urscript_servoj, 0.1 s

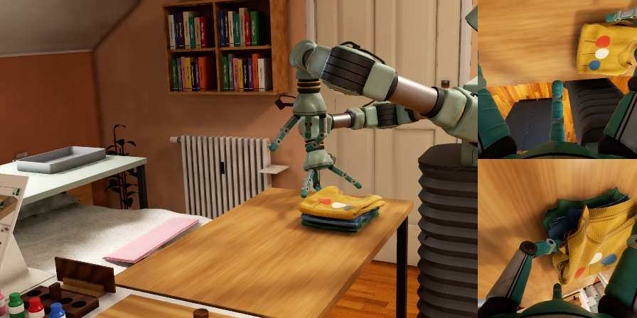R joints 80 15 -84 68 -115 108 58, 531 -27 49, -26 21 -94, -72 61 34, 135, tips 0 4 139, 97 56 128, -96 55 128. L joints 121 44 -106 104 -103 111 -45, 469 233 260, 1 0 -100, 42 -91 0, 133, tips 0 110 128, 97 -56 128, 2 1 138. Torso joints 315. Base. Camera -101 1622 558, 48 -85 -21, -87 -48 -5
servoj([1.3982, 0.2607, -1.4637, 1.1912, -2.0079, 1.8825, 1.0139]) # right
rq_move(13) # right
set_thumb([0.000, 0.004, 0.139]) # right
set_index([0.097, 0.056, 0.128]) # right
set_middle([-0.096, 0.055, 0.128]) # right
servoj([2.1179, 0.7672, -1.8454, 1.8073, -1.8055, 1.9365, -0.7786]) # left
rq_move(16) # left
set_thumb([0.000, 0.110, 0.128]) # left
set_index([0.097, -0.056, 0.128]) # left
set_middle([0.002, 0.001, 0.138]) # left
set_torso([0.315])
set_base([0.000, 0.000, 0.0000])

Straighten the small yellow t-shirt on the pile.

servoj([1.4124, 0.2553, -1.4781, 1.1172, -1.9958, 1.8926, 0.9410]) # right
rq_move(12) # right
set_middle([-0.096, 0.056, 0.128]) # right
set_middle([0.001, 0.001, 0.138]) # left
set_base([0.000, 0.000, 0.0001])
